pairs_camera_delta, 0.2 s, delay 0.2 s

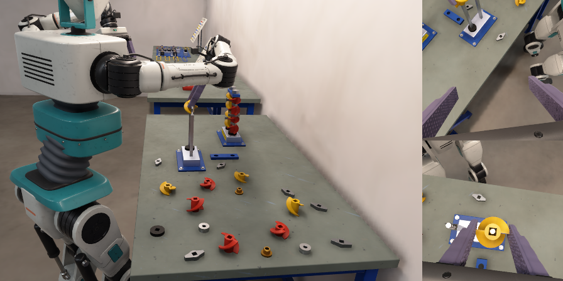R -83 -151 1426, -47 84 27, -13 -37 92, 55. L -379 -317 1516, 29 95 9, -62 26 -74, 128. Base. Camera 629, 5 -93 -37

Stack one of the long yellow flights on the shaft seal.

R: position x=-4 y=+74 z=+29 grip=-12 | L: position x=+0 y=+0 z=+0 | base forward=+0 left=+0 turn_left=+0.0
